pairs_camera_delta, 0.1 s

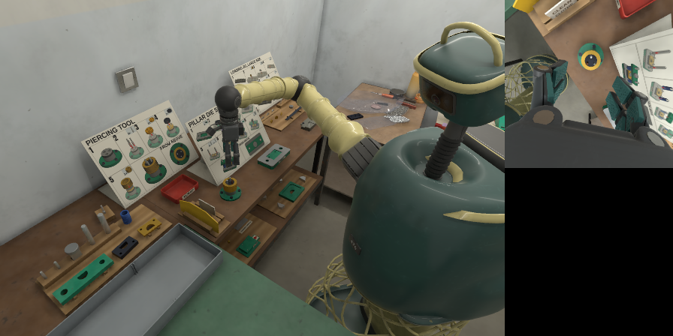R -81 -49 1107, 0 78 63, -17 -62 77, 78. Base. Camera 866, 0 -78 -63

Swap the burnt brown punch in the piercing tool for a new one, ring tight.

position x=-1 y=+5 z=+4 rotation rx=-0.1 ry=+6.2 rz=+5.0 | base forward=+0 left=+0 turn_left=+0.0
